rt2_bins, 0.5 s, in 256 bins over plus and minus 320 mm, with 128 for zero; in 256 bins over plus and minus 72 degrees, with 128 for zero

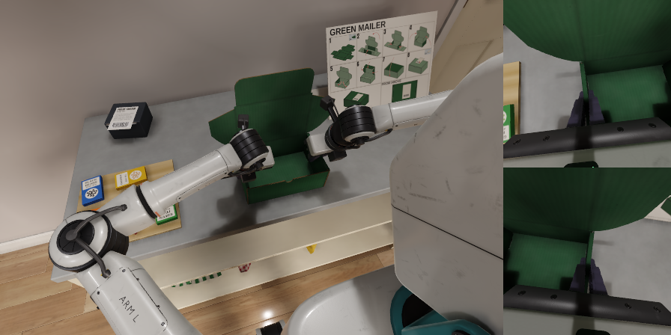R 521 -112 49, 45 -2 -89, -4 -100 0, 9. L 530 113 43, 45 -2 -89, -4 -100 0, 9. Base. Camera 98 195 624, 60 -16 -78, -29 -96 -3

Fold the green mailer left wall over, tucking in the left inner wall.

0 128 128 128 128 128 128 252 128 128 128 128 128 128 142 128 128 128
